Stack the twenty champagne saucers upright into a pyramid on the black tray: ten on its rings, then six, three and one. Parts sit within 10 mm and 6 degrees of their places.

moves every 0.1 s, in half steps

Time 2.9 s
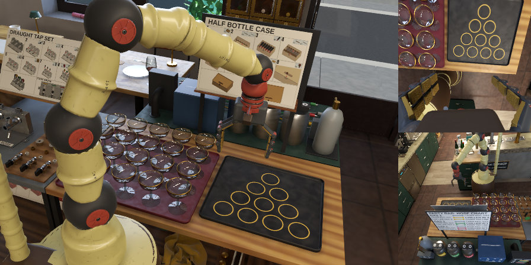C533 R545656466499600500598501479132e462547415

R497496497500500500478
R493504513500504500500
R490514534500510500500
R483526559500518500500
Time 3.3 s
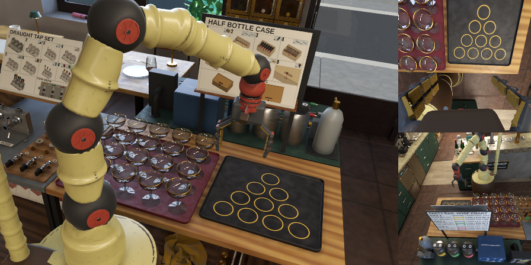C533 R544657469499600499597501476132e464548416

R478534576501522499500
R475540589501524499500
R473542596503526500500
R473544598503528500500
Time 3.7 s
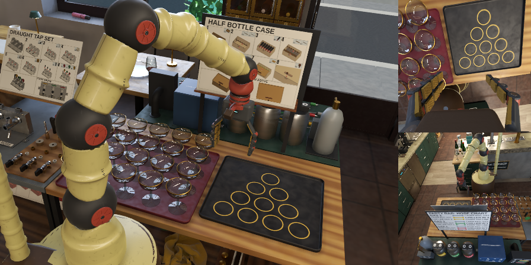C533 R539668490499600499590500456110e469551425

R473546598503530500500
R472546600503530500500
R472544600503530500500
R472544600503530500500
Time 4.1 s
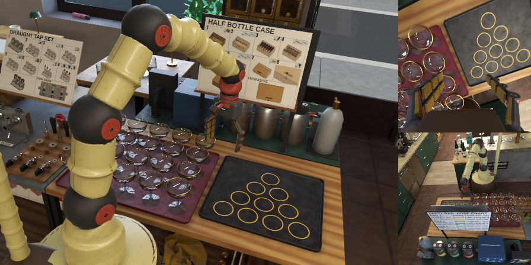C533 R534677508499600498580499440110e474557439

R473544598503530500500
R473544598503530500500
R472544600504530498500
R472544600504530498500
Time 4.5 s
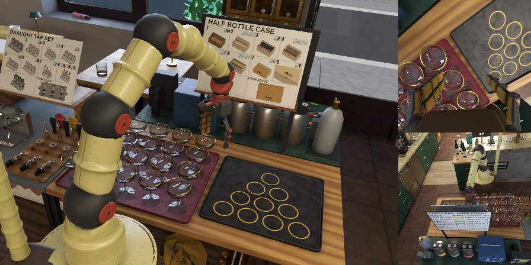C533 R528688532500600498562499421110e478565455

R473544598503530500500
R476542596503528500500
R477540588503524500500
R480532574503522500500
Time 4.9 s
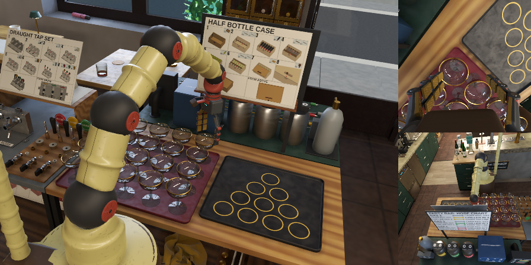C533 R523698552499600498545498411110e480576470

R483522556506518500500
R491510533506512500500
R496502510503506500500
hold
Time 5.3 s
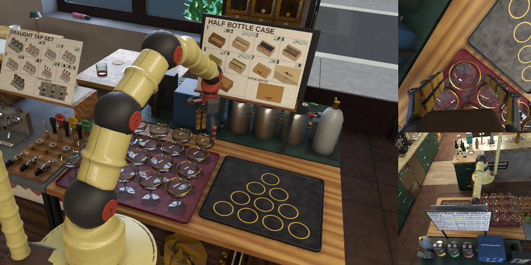C533 R521701558499600499538500408110e480581475

hold
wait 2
R499496499
R497492497
hold
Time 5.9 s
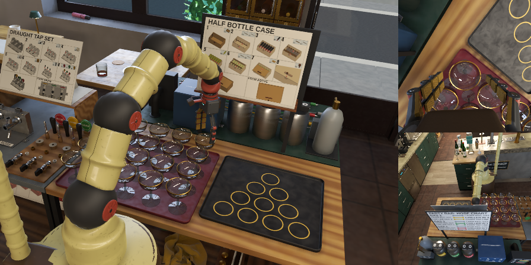C533 R521701558499600500538500408110e480581475

hold
hold
R500500497
R500512497
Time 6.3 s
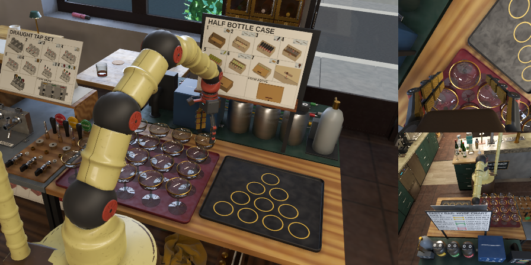C533 R521701558499600500538500408110e480581475

R497524497500500500490
R497526497
R499518499501500499481
R499508499
